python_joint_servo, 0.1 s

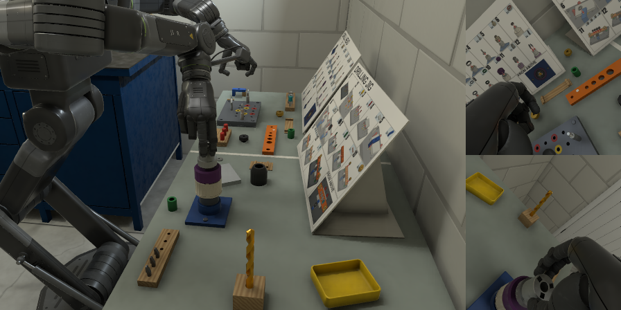R joints 101 41 -110 112 72 -106 146, 436 -252 971, 0 0 -100, 23 -97 0, 27, tips 15 24 125, 24 66 125, 6 67 126, -10 42 56, -22 42 50. L joints 77 71 -82 126 51 -69 62, 432 274 971, 0 -1 -100, -100 0 0, 33, tips 15 -14 108, 16 -80 109, 6 -44 74, -10 -41 66, -22 -40 60. Torso joints 325. Base. Camera 595 -978 1334, -13 88 -46, 99 14 -1
right.servo_j([1.770, 0.708, -1.923, 1.951, 1.255, -1.842, 2.551])
right.gripper.move(0.027)
right.move_thumb(0.015, 0.024, 0.125)
right.move_index(0.024, 0.066, 0.125)
right.move_middle(0.006, 0.067, 0.126)
right.move_ring(-0.010, 0.042, 0.056)
right.move_little(-0.022, 0.042, 0.050)
left.servo_j([1.342, 1.237, -1.429, 2.208, 0.893, -1.196, 1.083])
left.gripper.move(0.033)
left.move_thumb(0.015, -0.014, 0.108)
left.move_index(0.016, -0.080, 0.109)
left.move_middle(0.006, -0.044, 0.074)
left.move_ring(-0.010, -0.041, 0.066)
left.move_little(-0.022, -0.040, 0.060)
torso.move(0.325)
base.move(0.000, 0.000, 0.000)

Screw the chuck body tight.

right.servo_j([1.767, 0.703, -1.921, 1.939, 1.269, -1.849, 2.564])
right.gripper.move(0.013)
right.move_thumb(0.017, 0.039, 0.121)
right.move_index(0.023, 0.061, 0.124)
right.move_middle(0.006, 0.057, 0.123)
right.move_ring(-0.010, 0.042, 0.057)
left.servo_j([1.342, 1.237, -1.429, 2.207, 0.893, -1.195, 1.083])
left.move_middle(0.006, -0.044, 0.075)
left.move_ring(-0.010, -0.041, 0.065)
left.move_little(-0.021, -0.040, 0.060)
